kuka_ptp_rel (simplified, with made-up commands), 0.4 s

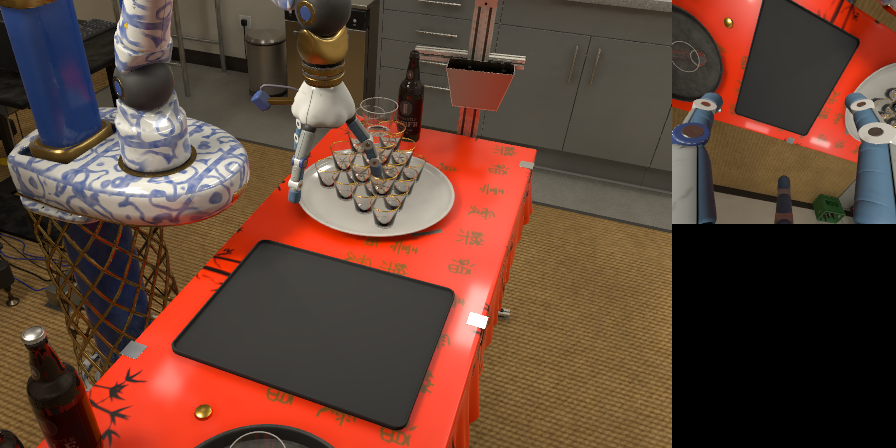R joints 28 20 11 89 -2 73 -98, 498 -142 380, -2 4 -100, 14 99 4, 142, tips 0 -82 147, 71 41 147, -71 41 147. Torso joints 576. Base. Camera 822 -900 865, -30 75 -58, 93 38 1

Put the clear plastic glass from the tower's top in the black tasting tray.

PTP_REL {A1 -20.58, A2 3.38, A3 -10.01, A4 -1.27, A5 5.09, A6 -1.22, A7 19.45}
SET_torso({t1 1.2})
